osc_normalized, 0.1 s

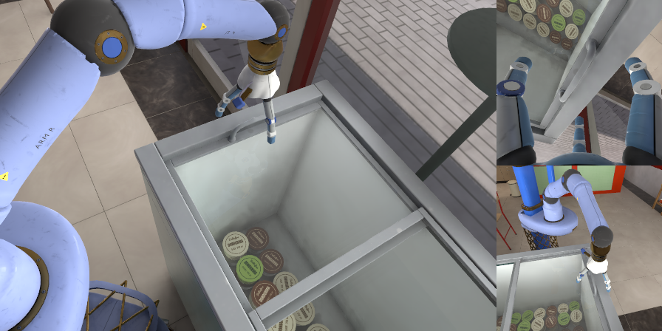R 585 -303 914, 0 0 -100, 71 71 0, 142, tips 0 -83 146, 71 41 147, -71 41 147. Camera 9 -366 1548, 56 5 -83, 25 -96 11

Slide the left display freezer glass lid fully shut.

[-0.001, 0.000, 0.063, 0.000, 0.000, 0.000, -1.00, 0.000, 0.000, 0.000, 0.000, 0.000, 0.000, 0.000, 0.000, 0.000]
